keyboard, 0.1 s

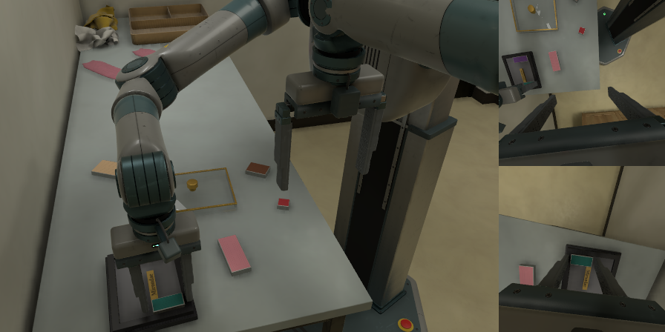R -142 622 484, 0 100 0, -95 0 -31, 65. L 119 404 555, 0 100 0, 95 0 31, 128. Base. Camera 1465, 0 58 82, 100 0 0

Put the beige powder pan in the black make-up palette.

R> a2 r9 w6 q1 z3
